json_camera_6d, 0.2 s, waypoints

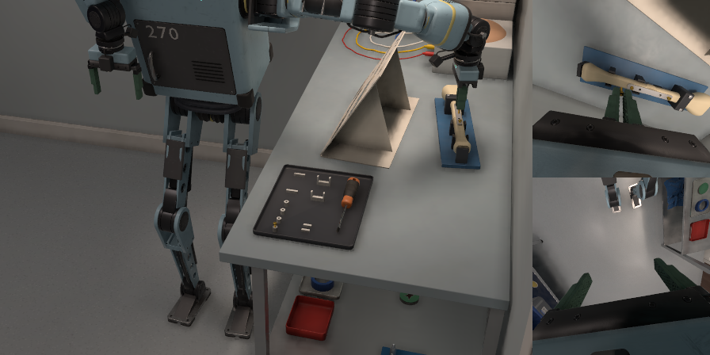R -387 -225 1903, 3 83 55, 96 14 -26, 110. L 518 -197 1941, 2 83 56, 6 -56 83, 8. Base. Camera 1060, -2 -83 -55
{"right": {"position": [-0.387, -0.225, 1.903], "rotation": [0.295, -0.535, 0.792, 0.955, 0.143, -0.259], "gripper": 0.110}, "left": {"position": [0.518, -0.197, 1.941], "rotation": [-0.998, -0.016, 0.067, 0.065, -0.558, 0.828], "gripper": 0.008}, "base": [0.000, 0.000, 0.000]}

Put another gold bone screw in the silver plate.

{"right": {"position": [-0.387, -0.226, 1.903], "rotation": [0.295, -0.534, 0.792, 0.955, 0.144, -0.258], "gripper": 0.110}, "left": {"position": [0.533, -0.221, 1.991], "rotation": [-0.987, 0.110, -0.121, -0.162, -0.550, 0.819], "gripper": 0.000}, "base": [0.000, 0.000, 0.000]}
